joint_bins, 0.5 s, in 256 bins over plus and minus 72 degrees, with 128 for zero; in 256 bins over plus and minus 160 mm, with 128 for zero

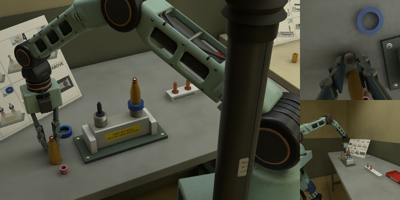R joints -42 57 5 69 -4 54 34, 473 436 38, -1 0 -100, 22 -98 0, 23. Torso joints 405. Base. Camera -476 335 775, 82 -17 -55, -21 -98 -2

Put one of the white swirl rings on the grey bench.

128 130 128 128 128 126 128 25 128 128 128 128
